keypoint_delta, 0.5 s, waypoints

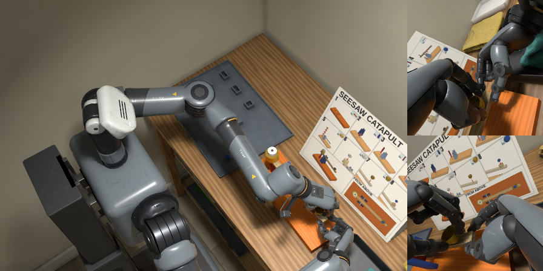R 219 1448 620, -47 37 80, 88 23 41, 6, tips 17 29 123, 24 58 125, 6 45 63, -14 43 56. L 201 1414 641, 4 99 10, -99 2 15, 21, tips 17 -26 124, 25 -61 125, 6 -65 124, -14 -43 56. Camera 1562, -9 83 55, 99 11 0

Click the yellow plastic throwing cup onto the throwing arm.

R500500500505503502494500497t506526490i498475488m500499500r500500500 L500503501514499498486500502t502481495i499511496m500507497r500500500
